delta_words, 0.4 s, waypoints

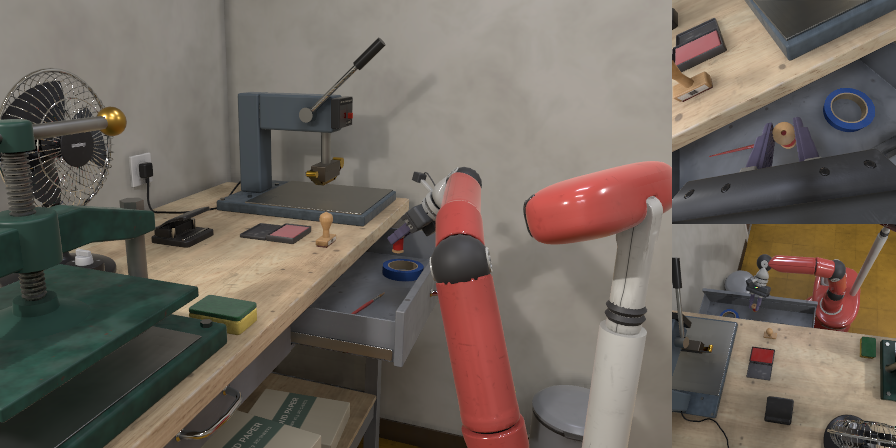R 153 422 1366, -59 68 43, 60 1 80, 26. Camera 578, 0 27 96, 100 -1 0

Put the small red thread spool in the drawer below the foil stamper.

R left 29 down 64 away 24 tipaway 0 close 26
